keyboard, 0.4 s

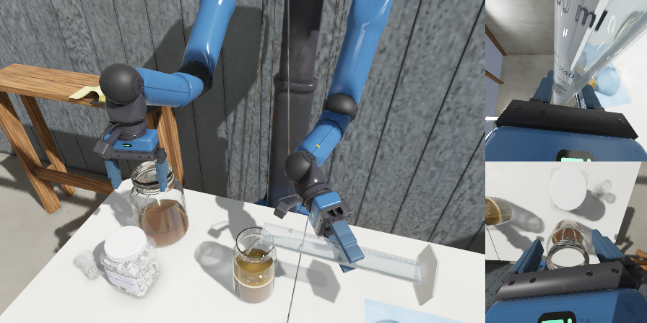R -226 476 534, -2 99 -11, -100 -1 7, 94. L 201 514 361, 32 25 -92, 5 96 27, 45. Camera 710, 0 62 79, 100 0 0

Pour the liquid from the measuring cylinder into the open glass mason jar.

L> a1 r3 l2 x10
